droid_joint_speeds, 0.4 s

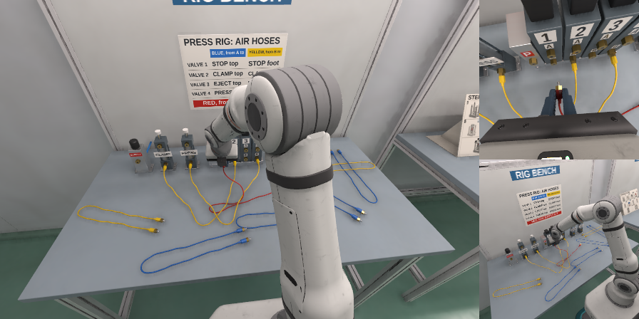R joints -18 21 109 -21 28 39, 616 143 904, 42 -4 -91, -8 -100 0, 13. Torso joints 390. Base. Head -6 40. Camera 8 141 1431, 76 -8 -64, -10 -99 0

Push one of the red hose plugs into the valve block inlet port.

[-0.10, 0.28, -0.33, 0.08, 0.04, -0.15, 1.00, 0.000, 0.000, 0.000, 0.000, 0.00, 0.00]
